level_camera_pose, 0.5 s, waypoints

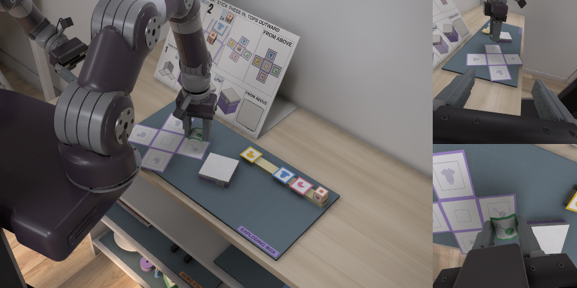R -37 948 1035, 1 100 0, 97 -1 -25, 40. L -321 875 1179, 75 34 -56, -60 -1 -80, 94. Base. Camera 1816, 1 69 72, 100 -1 0
R491737509501600500597499475040 L420719545575534444440499420094 B500500500

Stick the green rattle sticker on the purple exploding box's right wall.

R488747510500600500595500468040
